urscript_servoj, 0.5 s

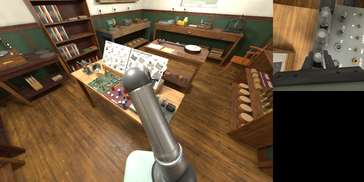R joints -43 44 -42 91 7 64 112, 556 62 138, -13 -39 -91, -95 31 0, 29. Torso joints 505. Head 5 46. Camera 13 156 718, 70 6 -72, 8 -100 0
servoj([-0.7588, 0.7710, -0.7338, 1.5949, 0.1235, 1.1231, 1.9573])
rq_move(188)
set_torso([0.505])
set_head([0.0794, 0.7987])

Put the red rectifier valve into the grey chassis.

servoj([-0.7558, 0.7875, -0.7261, 1.5994, 0.1316, 1.1047, 1.9607])
rq_move(206)
set_head([0.0775, 0.7989])
